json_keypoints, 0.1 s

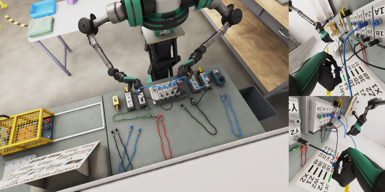R 408 -297 218, 97 9 -23, -9 100 0, 2, tips 18 34 107, 18 57 108, 6 45 62, -11 43 56, -22 42 51. L 409 9 235, 93 -27 -24, 27 96 0, 3, tips 18 -33 107, 19 -57 108, 7 -46 62, -10 -43 56, -22 -42 51. Base. Camera 832 -292 992, -46 3 -89, 25 97 -9
{"right": {"points": [291.8, -307.8, 245.9, 409.2, -307.9, 218.3, 407.1, -285.7, 218.3], "thumb": [18.3, 33.8, 106.9], "index": [18.4, 57.2, 108.2], "middle": [6.4, 45.0, 61.9], "ring": [-10.5, 42.9, 55.7], "little": [-22.0, 41.7, 50.9]}, "left": {"points": [296.8, 40.9, 264.1, 412.0, 20.0, 235.3, 405.7, -2.2, 235.4], "thumb": [17.8, -33.3, 107.1], "index": [19.1, -57.2, 108.4], "middle": [6.7, -45.6, 62.0], "ring": [-10.3, -43.4, 55.8], "little": [-22.5, -42.3, 50.7]}, "base": [0.0, 0.0, 0.000]}

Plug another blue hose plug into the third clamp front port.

{"right": {"points": [266.5, -306.1, 234.4, 383.7, -304.9, 207.0, 381.8, -285.0, 207.0], "thumb": [19.3, 42.6, 102.4], "index": [20.0, 49.4, 103.9], "middle": [6.4, 45.0, 61.8], "ring": [-10.3, 43.1, 55.7], "little": [-21.4, 41.4, 51.7]}, "left": {"points": [265.4, 40.1, 252.2, 380.4, 18.0, 224.2, 375.0, -1.3, 224.1], "thumb": [19.0, -42.2, 103.0], "index": [20.2, -49.0, 104.0], "middle": [6.7, -45.7, 61.9], "ring": [-10.7, -42.8, 55.6], "little": [-22.1, -42.4, 50.7]}, "base": [0.2, 0.0, 0.000]}
